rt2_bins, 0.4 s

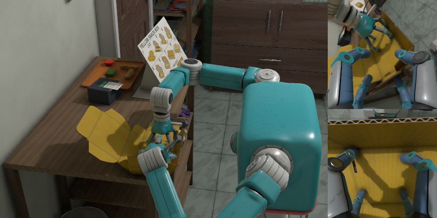R 429 -35 15, 1 1 -100, 69 73 1, 107, tips 0 -60 123, 48 0 123, 0 60 123, -58 0 123. L 397 159 125, 14 -85 -50, -99 -11 -8, 60, tips 0 37 123, 37 0 123, 0 -37 123, -40 0 123. Base. Camera 121 1248 953, 20 -84 -51, -98 -22 -2

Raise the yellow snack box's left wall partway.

0 128 128 128 128 128 128 38 128 128 128 128 128 128 128 128 128 128 128 128 139 63 133 128 128 128 133 128 128 128 128 128 128 128 128 128 130 128 128 128 128 128
